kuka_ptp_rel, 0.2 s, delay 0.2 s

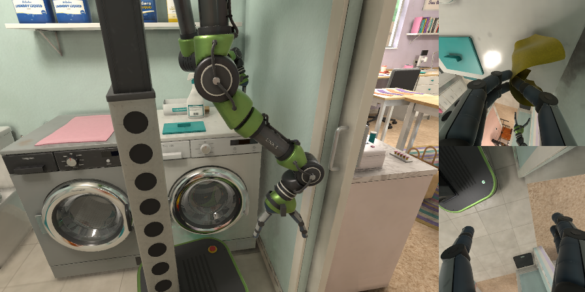R joints 21 -6 57 0 -86 0, 254 -287 731, 7 -3 -100, 94 -34 8, 126, tips 0 -75 146, 12 74 147, -12 74 147. L joints 39 6 89 28 -93 131, 395 429 982, -34 -17 -92, 91 -31 -28, 0, tips 0 7 146, 12 -7 148, -12 -7 147. Torso joints 838. Base. Camera -101 -761 1282, 29 87 -41, 95 -33 -2

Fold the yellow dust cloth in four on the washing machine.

L: PTP_REL {A1 1.16, A2 -0.57, A3 0.37, A4 2.36, A5 0.66, A6 -0.90}
